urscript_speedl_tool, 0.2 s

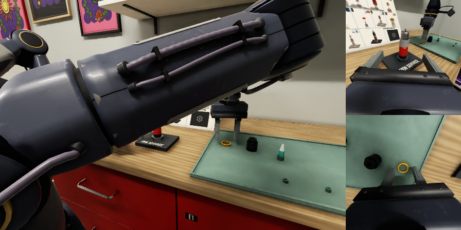R 178 249 559, 0 100 0, -99 0 11, 50. L -114 224 584, 92 9 39, 39 0 -92, 110. Base. Camera 288, -1 29 96, 100 3 0

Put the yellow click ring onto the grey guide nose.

speedl(in_tool([0.001, -0.003, 0.050, -0.01, 0.00, -0.48]), a=5) # right
rq_move(144) # right
speedl(in_tool([0.000, 0.000, 0.000, 0.00, 0.00, 0.00]), a=5) # left
rq_move(0) # left
set_base([0.000, 0.000, 0.00])
